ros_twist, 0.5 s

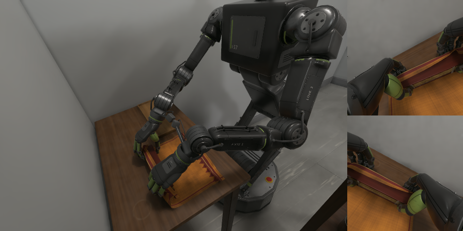R 605 33 37, 10 21 -97, 99 -2 10, 43, tips 15 15 125, 21 73 125, 4 73 125, -13 73 122, -28 71 109. L 607 175 37, 11 -20 -97, -99 -3 -11, 43, tips 15 -17 124, 21 -74 125, 4 -75 125, -13 -75 122, -28 -72 109. Base. Camera 652 504 549, -29 -75 -60, -88 45 -14

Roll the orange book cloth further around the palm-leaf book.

right_twist: {linear: {x: 0.003, y: 0.000, z: -0.004}, angular: {x: 0.00, y: 0.00, z: 0.00}}
right_gripper: {position: 0.028}
right_thumb: {thumb_x: 0.000, thumb_y: 0.000, thumb_z: 0.000}
right_index: {index_x: 0.000, index_y: 0.000, index_z: 0.000}
right_middle: {middle_x: 0.000, middle_y: 0.000, middle_z: 0.000}
right_ring: {ring_x: 0.000, ring_y: 0.000, ring_z: 0.000}
right_little: {little_x: 0.000, little_y: 0.000, little_z: 0.000}
left_twist: {linear: {x: 0.002, y: 0.000, z: -0.004}, angular: {x: 0.00, y: 0.00, z: 0.00}}
left_gripper: {position: 0.028}
left_thumb: {thumb_x: 0.000, thumb_y: 0.000, thumb_z: 0.000}
left_index: {index_x: 0.000, index_y: 0.000, index_z: 0.000}
left_middle: {middle_x: 0.000, middle_y: 0.000, middle_z: 0.000}
left_ring: {ring_x: 0.000, ring_y: 0.000, ring_z: 0.000}
left_little: {little_x: 0.000, little_y: 0.000, little_z: 0.000}
cmd_vel: {linear: {x: 0.000, y: 0.000}, angular: {z: 0.000}}
